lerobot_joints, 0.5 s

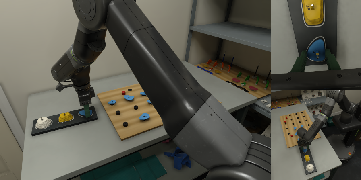R joints -28 59 65 0 56 -62, 636 231 27, 0 1 -100, 100 -1 0, 43. Torso joints 447. Base. Camera -32 250 519, 80 -31 -52, -37 -93 -2
{"j1.pos": -27.7, "j2.pos": 58.8, "j3.pos": 64.7, "j4.pos": 0.4, "j5.pos": 56.1, "j6.pos": -61.8, "grip.pos": 39, "t1.pos": 446.6, "forward.pos": 0.0, "left.pos": 0.0, "turn_left.pos": 0.0}

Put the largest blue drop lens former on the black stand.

{"j1.pos": -27.8, "j2.pos": 59.3, "j3.pos": 64.4, "j4.pos": 0.0, "j5.pos": 56.4, "j6.pos": -62.0, "grip.pos": 51, "t1.pos": 446.6, "forward.pos": 0.0, "left.pos": 0.0, "turn_left.pos": 0.0}
